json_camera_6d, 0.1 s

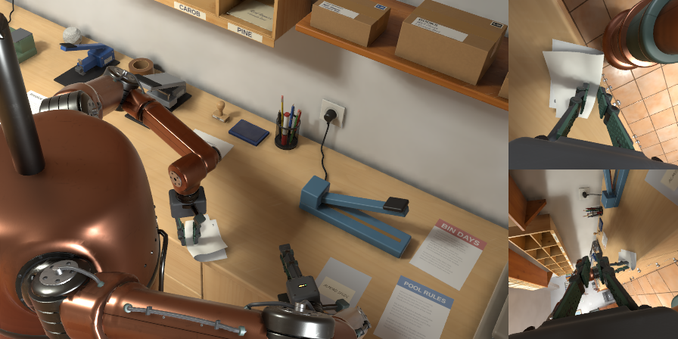R 75 200 1351, -19 -52 84, 10 84 54, 17. L -188 196 1685, -5 71 70, -98 12 -19, 22. Camera 1348, 5 -71 -70
{"right": {"position": [0.075, 0.200, 1.351], "rotation": [0.977, -0.185, 0.107, 0.100, 0.837, 0.538], "gripper": 0.017}, "left": {"position": [-0.188, 0.196, 1.685], "rotation": [0.214, 0.693, -0.688, -0.975, 0.115, -0.187], "gripper": 0.022}}

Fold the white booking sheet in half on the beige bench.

{"right": {"position": [0.075, 0.200, 1.351], "rotation": [0.977, -0.185, 0.107, 0.100, 0.837, 0.538], "gripper": 0.017}, "left": {"position": [-0.185, 0.196, 1.686], "rotation": [0.215, 0.688, -0.694, -0.975, 0.113, -0.190], "gripper": 0.038}}
